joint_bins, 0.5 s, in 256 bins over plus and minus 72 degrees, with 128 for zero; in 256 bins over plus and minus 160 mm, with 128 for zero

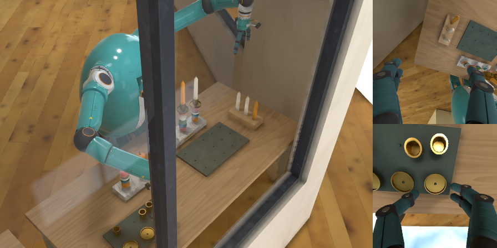R joints 62 82 -67 82 94 -72 -65, 460 -489 74, 0 0 -100, 21 98 0, 63, tips 0 -41 146, 12 39 147, -12 39 147. L joints 94 81 -52 89 -76 115 -55, 445 367 394, 0 0 -100, 0 -100 0, 126, tips 0 75 145, 12 -74 147, -12 -74 147. Torso joints 479. Base. Camera 963 -1331 1432, -32 67 -67, 90 44 1

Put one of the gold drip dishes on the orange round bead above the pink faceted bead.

126 127 128 127 127 130 128 128 128 128 128 128 128 128 128 128 128 128 128 128 128 128 128 128 255 128 128 128 128 128 128 128 128 128 128 128 128 128
